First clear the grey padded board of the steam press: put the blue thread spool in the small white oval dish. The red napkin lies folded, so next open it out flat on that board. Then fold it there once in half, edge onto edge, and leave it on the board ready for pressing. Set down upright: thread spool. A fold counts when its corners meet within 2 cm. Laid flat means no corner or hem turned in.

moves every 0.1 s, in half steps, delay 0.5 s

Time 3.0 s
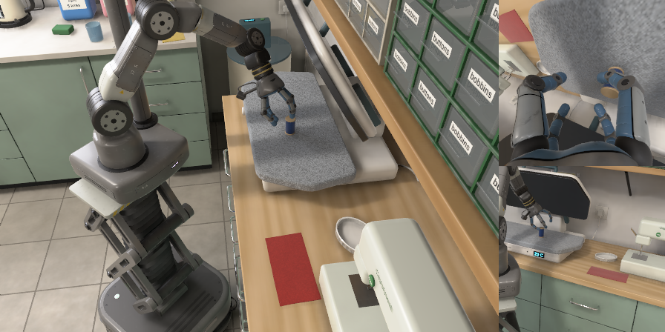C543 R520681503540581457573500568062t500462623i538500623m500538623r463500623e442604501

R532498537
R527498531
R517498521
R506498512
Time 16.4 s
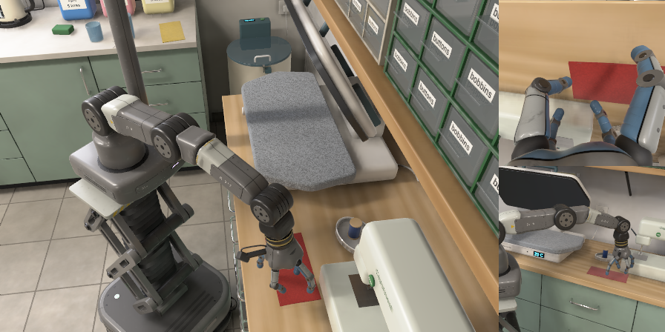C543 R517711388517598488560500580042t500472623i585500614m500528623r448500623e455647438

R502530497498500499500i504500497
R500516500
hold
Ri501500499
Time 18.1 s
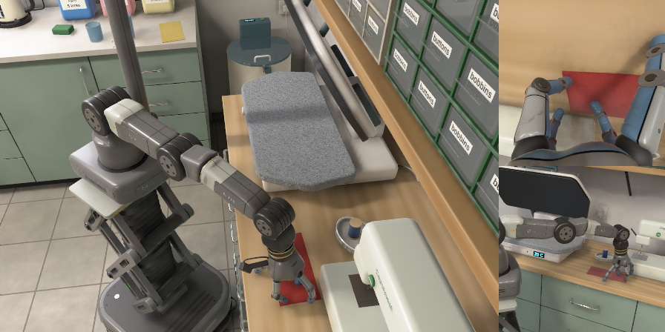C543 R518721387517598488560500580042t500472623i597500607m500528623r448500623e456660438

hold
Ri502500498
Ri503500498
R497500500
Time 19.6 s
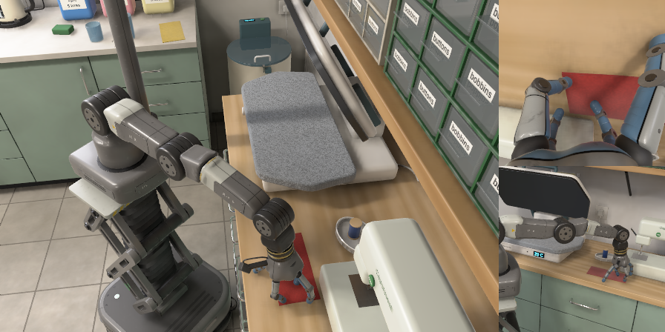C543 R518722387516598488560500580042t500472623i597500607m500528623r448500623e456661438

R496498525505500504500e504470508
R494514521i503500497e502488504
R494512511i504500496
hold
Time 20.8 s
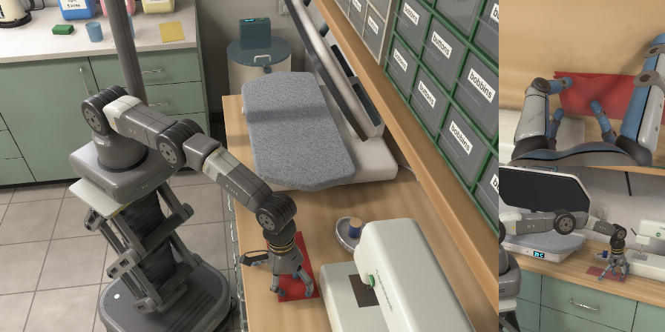C543 R518722392513599489560501580041t500472623i600500605m500527623r448500623e457652439

R476496512503498502500i503500497
R488486496
R499476482
R505480474i501500498
R506490472
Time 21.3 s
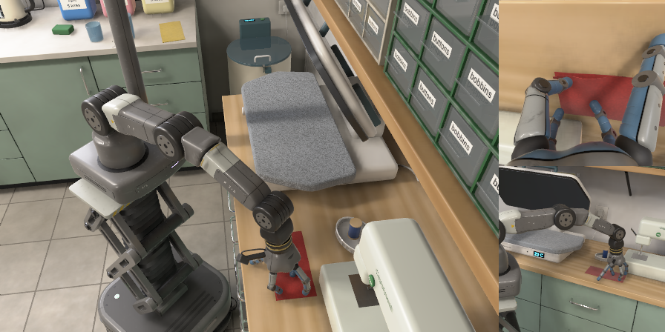C543 R515722394513599490560500580040t500473623i598500607m500527623r448500623e457646440

R501496483i501500499
Ri503500497
hold
Ri501500499
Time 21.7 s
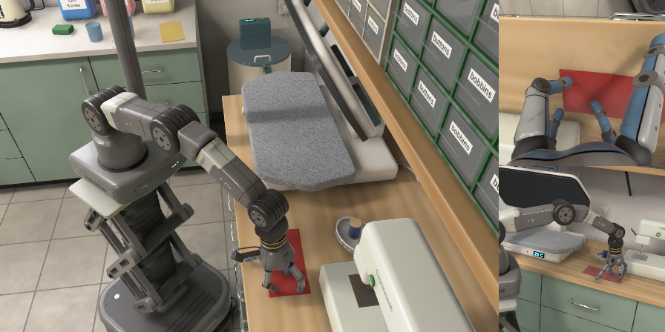C543 R513719392512599492560500580042t500472623i599500606m500528623r448500623e456645439

hold
R497496500
R497496500498500499500
hold
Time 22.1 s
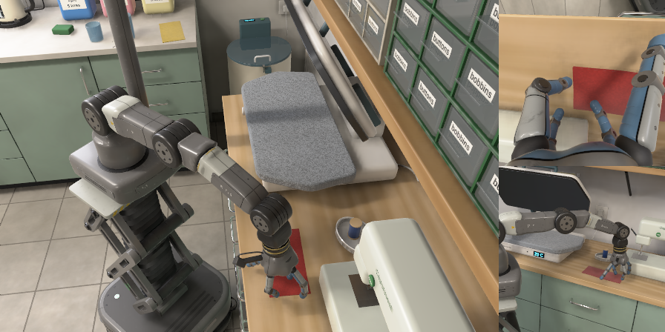C543 R514718389512599492560500580042t500472623i598500607m500528623r448500623e456650438

R496496502
hold
hold
R496502505502504501500
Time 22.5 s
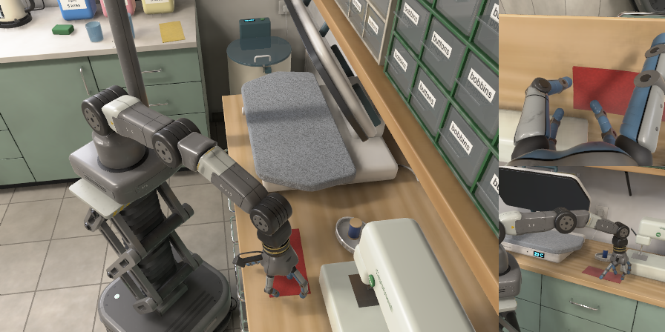C543 R514718389512599491560500580042t500472623i600500605m500528623r448500623e456649438

R495504509503508502500
R496506512503508502500
R496506512502506501500
hold
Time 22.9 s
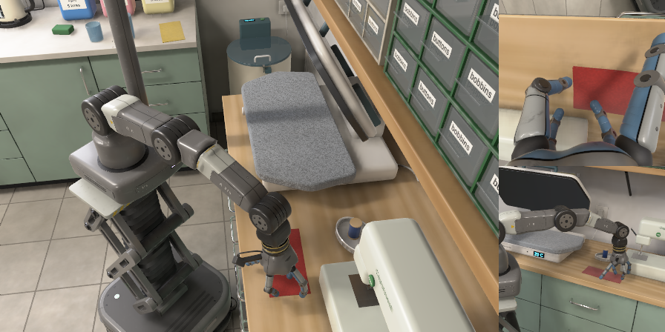C543 R514718389512599491560500580042t500472623i600500605m500528623r448500623e455648438

R496498502
hold
hold
R497500500
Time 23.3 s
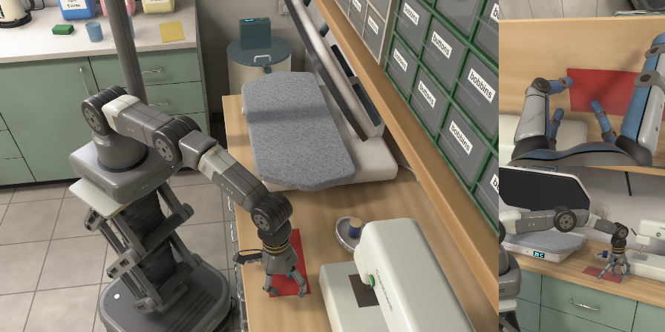C543 R514720392510599492564500577042t500472623i600500605m500528623r448500623e456648439

R497504500
R497506500
R497506500
R496506502
R497498500
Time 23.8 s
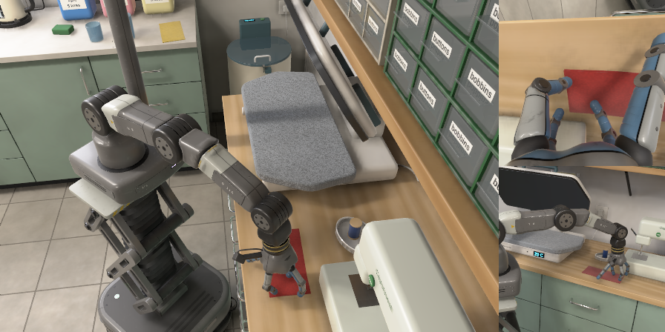C543 R513720392510599492564500577042t500472623i600500605m500528623r448500623e456648439

hold
R497498500
hold
hold
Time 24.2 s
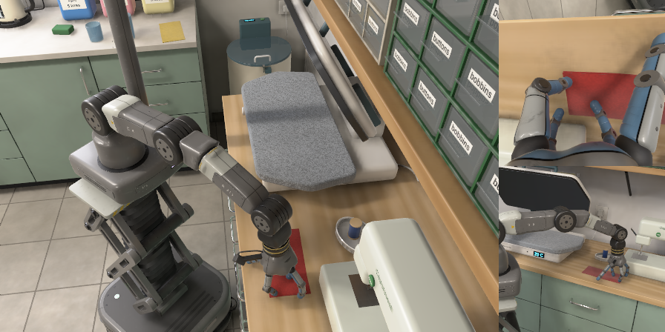C543 R513722392510599492564500577042t500472623i600500605m500528623r448500623e456649439

hold
hold
hold
R497502500
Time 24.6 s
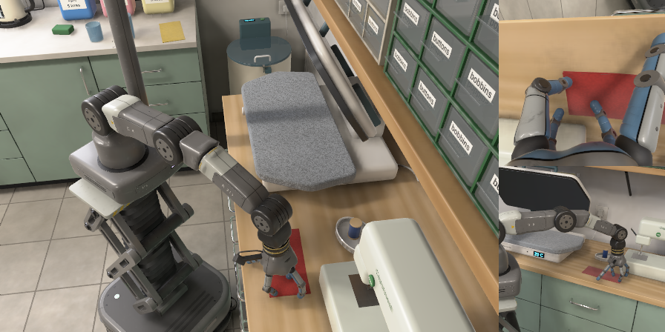C543 R513721392510599492564500577042t500472623i600500605m500528623r448500623e456649438

hold
hold
R497504500
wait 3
Rt500509500m500491500
hold
Rt500508500
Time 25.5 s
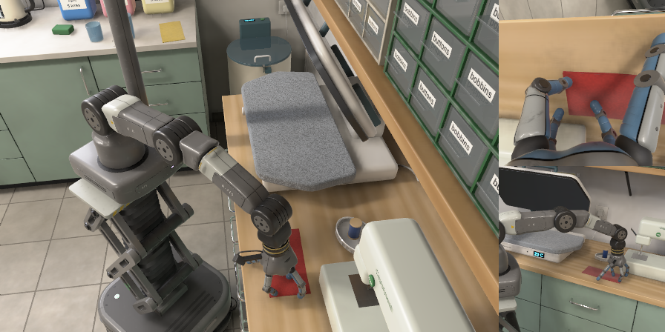C543 R513722392510599492564500577042t500472623i600500605m500528623r448500623e456649438

hold
hold
hold
hold
hold
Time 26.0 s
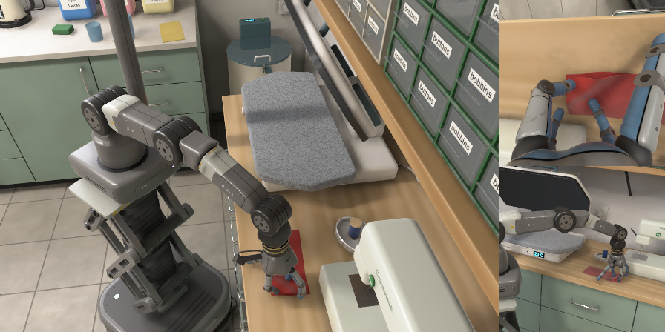C543 R513722392510599492564500577027t500480623i600500605m500521623r448500623e456649438

hold
Rt500507500m500493500
hold
hold
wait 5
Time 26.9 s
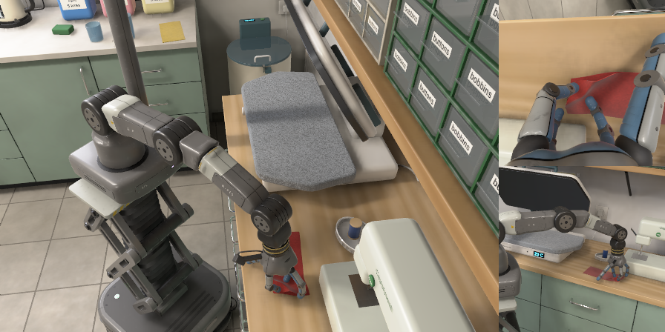C543 R513722392510599492564500577014t500487623i600500605m500514623r448500623e456649438

hold
Rt500506499m500492499
hold
hold
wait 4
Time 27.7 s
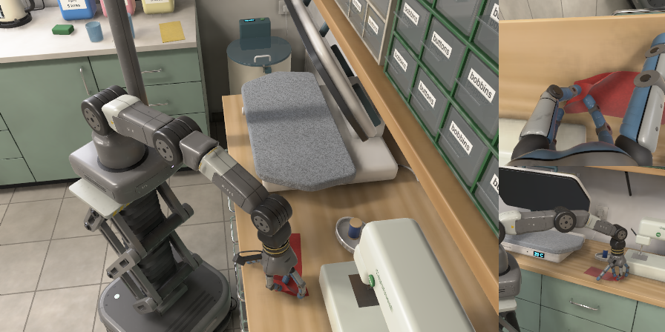C543 R514722392510599492564500577002t500493622i600500605m500509623r448500623e456649438

hold
hold
Rt500506497m500492494
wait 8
R501490506
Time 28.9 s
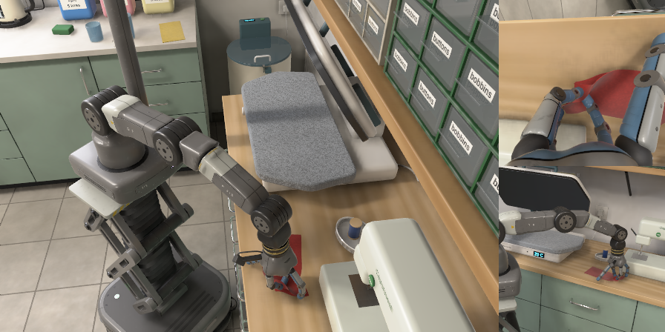C543 R513722392510599492564500577000t500494622i600500605m500507622r448500623e456650438

R503476510
R507462513m500492496
R511450516
R512442520
R514438521498500499500
R514430524495498496500
R515424527494494495500
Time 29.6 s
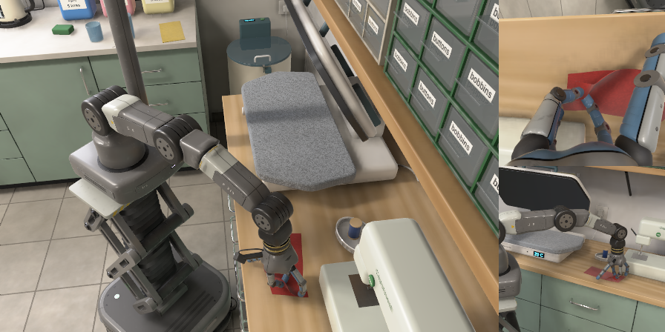C543 R514720393510599492564500577000t500495622i600500605m500507622r448500623e456648439

R515420527494494495500
R516420528494494495500
R516422528492492494500
R516422528491492493500
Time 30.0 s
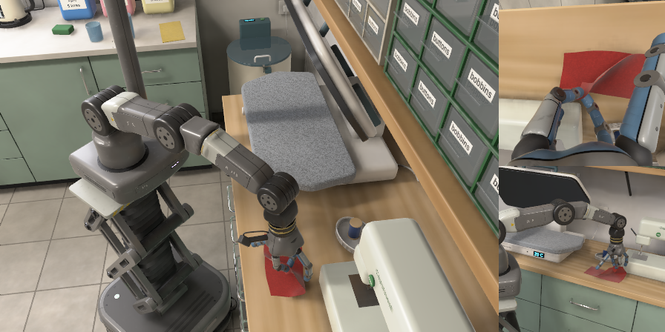C543 R517708396510599491564500577000t500495622i600500605m500507622r448500623e457642442

R516422528491494493500
R513426525491494495500
R510442520492494497500
R507460513495496496500
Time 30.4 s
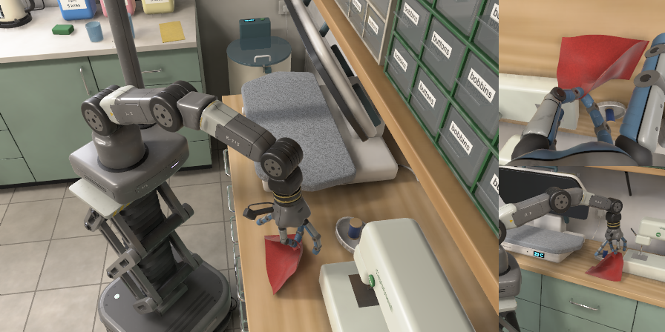C543 R521692402514598487561502579000t500495622i600500605m500507622r448500623e456630447

R502478507
hold
hold
hold
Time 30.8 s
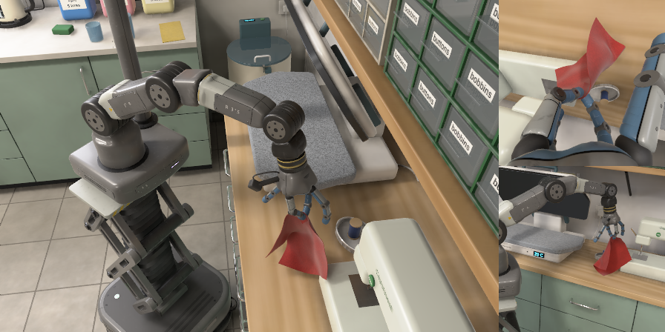C543 R526674408520596480556505583000t500495622i600500605m500507622r448500623e455621454

hold
hold
R496498499
hold
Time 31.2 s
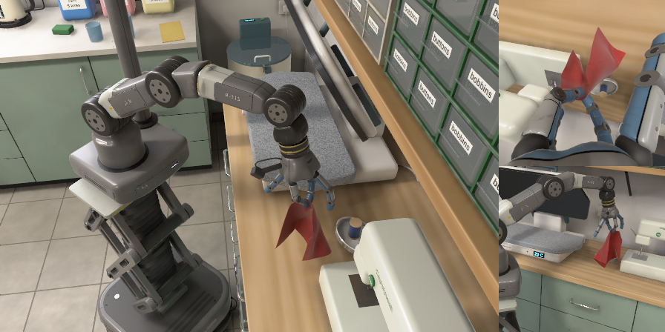C543 R527670410521595479555506583000t500495622i600500605m500507622r448500623e455621454

R496498499
hold
hold
hold
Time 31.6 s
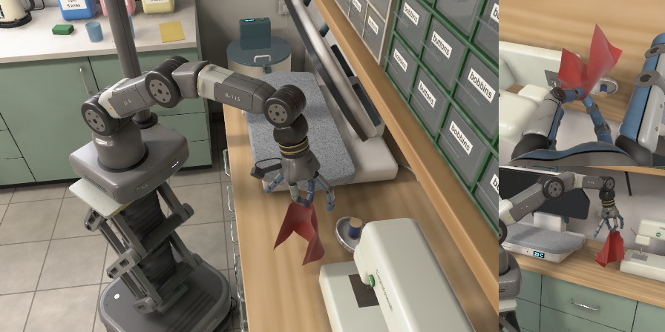C543 R527670410521595479555506583000t500495622i600500605m500507622r448500623e455621454

hold
hold
hold
hold
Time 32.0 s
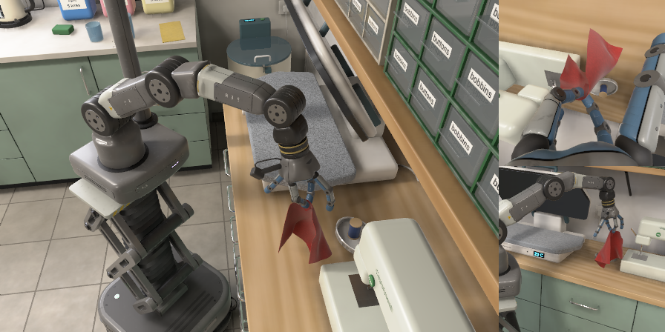C543 R527670410521595479555506583000t500495622i600500605m500507622r448500623e454621454

hold
hold
hold
hold
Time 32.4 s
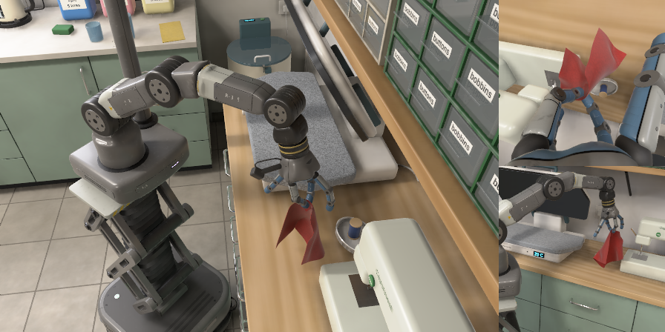C543 R527670410521595479555506583000t500495622i600500605m500507622r448500623e454621454

hold
hold
hold
hold
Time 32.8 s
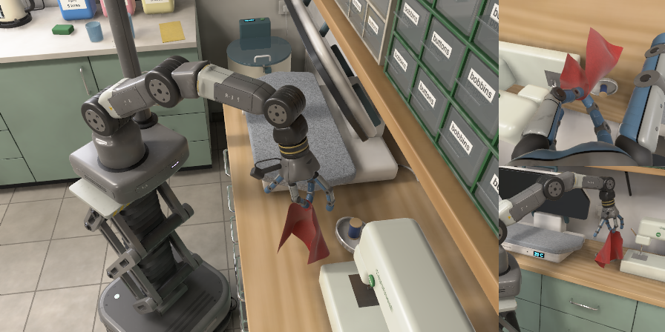C543 R527670410521595479555506583000t500495622i600500605m500507622r448500623e454621454

hold
hold
hold
hold
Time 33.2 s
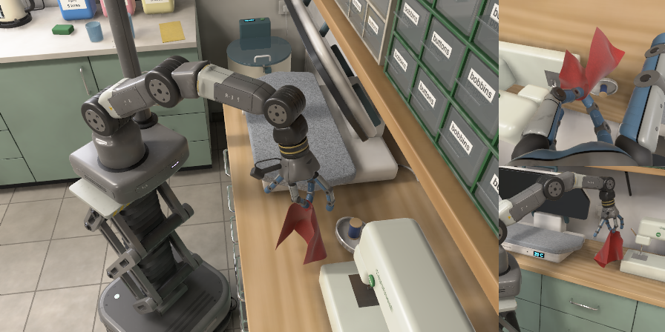C543 R527670410521595479555506583000t500495622i600500605m500507622r448500623e454621454

hold
hold
hold
hold
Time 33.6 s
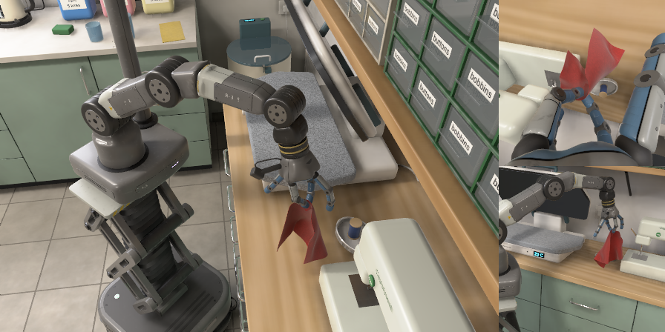C543 R527670410521595479555506583000t500495622i600500605m500507622r448500623e454621454

hold
hold
hold
hold
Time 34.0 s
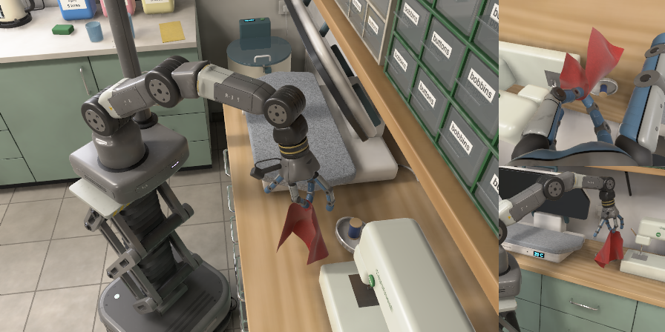C543 R527670410521595479555506583000t500495622i600500605m500507622r448500623e454621454

hold
hold
hold
hold
